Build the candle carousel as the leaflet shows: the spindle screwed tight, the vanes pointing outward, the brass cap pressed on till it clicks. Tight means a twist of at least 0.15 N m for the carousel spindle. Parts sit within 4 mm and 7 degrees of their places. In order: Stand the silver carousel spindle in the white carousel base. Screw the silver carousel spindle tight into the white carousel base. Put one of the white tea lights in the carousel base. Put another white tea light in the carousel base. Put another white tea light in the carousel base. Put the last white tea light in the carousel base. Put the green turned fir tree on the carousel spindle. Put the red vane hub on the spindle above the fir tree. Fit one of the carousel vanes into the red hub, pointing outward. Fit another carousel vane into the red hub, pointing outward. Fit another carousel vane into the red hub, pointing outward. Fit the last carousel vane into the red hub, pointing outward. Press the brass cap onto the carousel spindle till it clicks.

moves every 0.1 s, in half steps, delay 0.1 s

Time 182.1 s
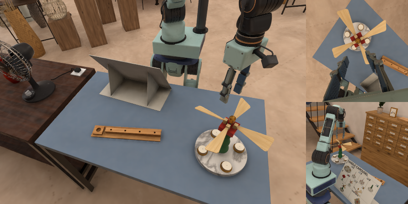C547 R557600362501600499419500442061e530514444

R489464535
R492482517
R497494506
hold
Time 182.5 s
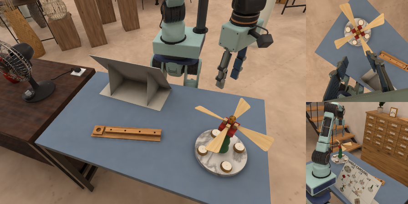C547 R556596366501600499419500442061e529510449

hold
hold
hold
hold
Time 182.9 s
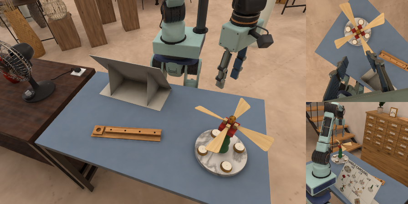C547 R556596366500600500419500442061e529510449

hold
hold
hold
hold
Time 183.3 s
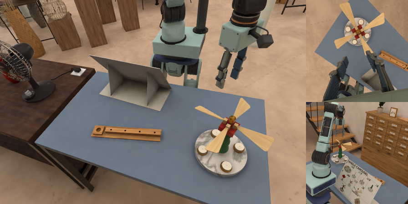C547 R556596366500600500419500442061e529510449

done
